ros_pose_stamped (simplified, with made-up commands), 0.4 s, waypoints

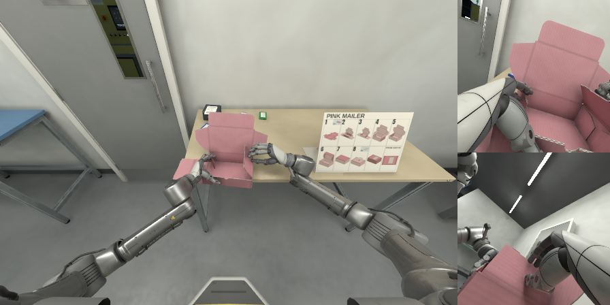R 609 -110 128, 19 89 -41, 9 40 91, 22, tips 15 32 134, 25 70 135, 7 70 135, -11 70 131. L 597 56 60, 33 -76 -55, -94 -29 -17, 104, tips 8 18 128, 26 -120 130, 15 -125 128, -14 -123 127. Base. Head 0 45. Camera 133 -1 637, 71 0 -71, 0 -100 0
right_pose: {position: {x: 0.6095, y: -0.1097, z: 0.1275}, orientation: {x: 0.087, y: 0.836, z: 0.539, w: 0.055}}
right_gripper: {position: 0.0219}
right_thumb: {thumb_x: 0.0155, thumb_y: 0.0316, thumb_z: 0.1339}
right_index: {index_x: 0.0250, index_y: 0.0698, index_z: 0.1354}
right_middle: {middle_x: 0.0067, middle_y: 0.0697, middle_z: 0.1354}
right_ring: {ring_x: -0.0112, ring_y: 0.0704, ring_z: 0.1311}
left_pose: {position: {x: 0.5966, y: 0.0562, z: 0.0599}, orientation: {x: 0.683, y: -0.556, z: 0.420, w: 0.217}}
left_gripper: {position: 0.1037}
left_thumb: {thumb_x: 0.0079, thumb_y: 0.0184, thumb_z: 0.1280}
left_index: {index_x: 0.0264, index_y: -0.1199, index_z: 0.1300}
left_middle: {middle_x: 0.0153, middle_y: -0.1252, middle_z: 0.1283}
left_ring: {ring_x: -0.0137, ring_y: -0.1231, ring_z: 0.1268}
base: {forward: 0.0000, left: 0.0000, turn_left: 0.000}
head: {pan: 0.000, tilt: 0.784}

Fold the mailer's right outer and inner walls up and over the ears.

right_pose: {position: {x: 0.6088, y: -0.1061, z: 0.1231}, orientation: {x: 0.086, y: 0.905, z: 0.415, w: 0.040}}
right_gripper: {position: 0.0366}
right_thumb: {thumb_x: 0.0132, thumb_y: 0.0192, thumb_z: 0.1354}
right_index: {index_x: 0.0251, index_y: 0.0721, index_z: 0.1354}
right_middle: {middle_x: 0.0067, middle_y: 0.0720, middle_z: 0.1353}
right_ring: {ring_x: -0.0112, ring_y: 0.0724, ring_z: 0.1311}
left_pose: {position: {x: 0.5968, y: 0.0559, z: 0.0527}, orientation: {x: 0.688, y: -0.550, z: 0.411, w: 0.235}}
left_thumb: {thumb_x: 0.0069, thumb_y: 0.0181, thumb_z: 0.1280}
left_index: {index_x: 0.0244, index_y: -0.1209, index_z: 0.1295}
left_middle: {middle_x: 0.0063, middle_y: -0.1221, middle_z: 0.1299}
left_ring: {ring_x: -0.0116, ring_y: -0.1169, ring_z: 0.1292}
